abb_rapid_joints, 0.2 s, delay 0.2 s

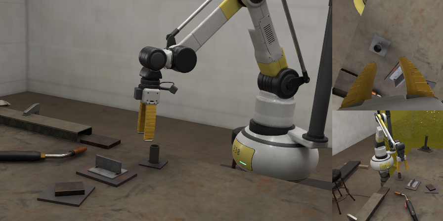R joints -7 31 133 0 88 11, 584 70 113, 4 0 -100, 7 100 1, 69. Torso joints 205. Camera 981 1266 518, -35 -90 -24, -94 35 7
MoveAbsJ [-7.2,31.3,132.8,-0.1,87.8,11.0], vmax, fine, tool0;
g_MoveTo 68.8;
Set_torso [205.0];

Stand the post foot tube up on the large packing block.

MoveAbsJ [-4.7,27.8,138.2,-0.1,89.7,8.3], vmax, fine, tool0;
g_MoveTo 67.1;
